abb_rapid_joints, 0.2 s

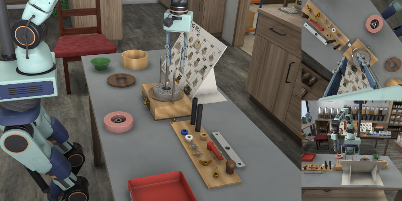R joints 17 29 -1 85 1 66 -79, 544 -166 1054, 0 1 -100, -87 49 0, 38. Torso joints 372. Base. Camera 146 -1240 1521, 24 84 -49, 97 -26 2
MoveAbsJ [17.3,29.3,-1.3,84.6,1.3,66.1,-79.4], vmax, fine, tool0;
g_MoveTo 37.6;
Set_torso [372.1];
Set_base [0.0,0.0,0.0];

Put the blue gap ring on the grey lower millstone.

MoveAbsJ [20.8,33.2,-1.7,83.8,1.6,62.8,-83.4], vmax, fine, tool0;
Set_base [-0.1,0.1,0.0];
